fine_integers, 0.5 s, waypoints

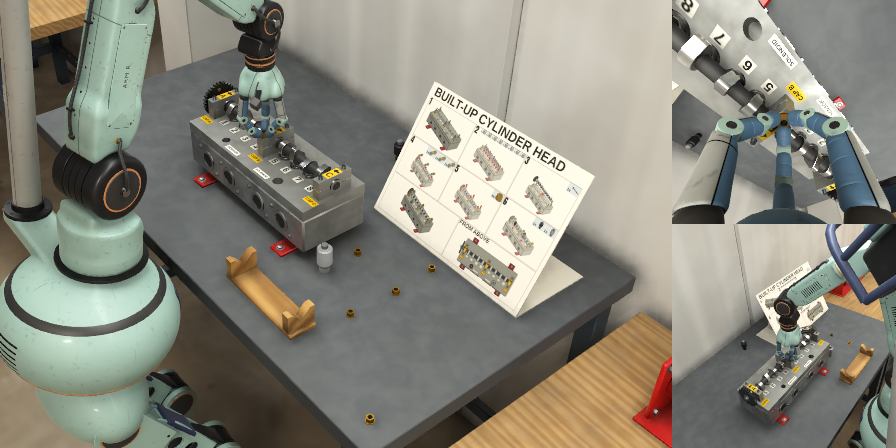R 366 87 1008, 1 0 -100, -32 95 0, 9, tips 0 -13 145, 12 6 145, -10 5 145. Base. Camera -476 -1208 1988, 49 61 -62, 79 -62 1
36572,8659,100795,-5104,30932,21,864,0,-1286,14540,1169,575,14496,-976,523,14542,0,0,0

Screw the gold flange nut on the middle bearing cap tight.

36547,8628,100865,12090,28958,59,0,0,-742,14294,260,282,14089,-139,45,14092,-5,1,0
